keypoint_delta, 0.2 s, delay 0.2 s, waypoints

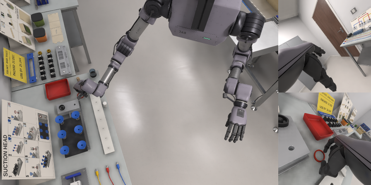R -367 1285 733, 0 100 0, -74 0 67, 14, tips 15 26 108, 23 66 109, 5 44 74, -11 40 66, -27 38 60. L 465 1086 399, -17 87 -47, 28 50 82, 96, tips 15 12 123, 26 -105 124, 5 -106 125, -16 -106 122, -40 -102 103. Base. Camera 1306, 1 87 50, 100 -1 0

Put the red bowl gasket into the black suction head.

R488489503496500503502500496t500500500i500500500m500500500r500500500l500500500 L500501500499499500501499500 B500500500
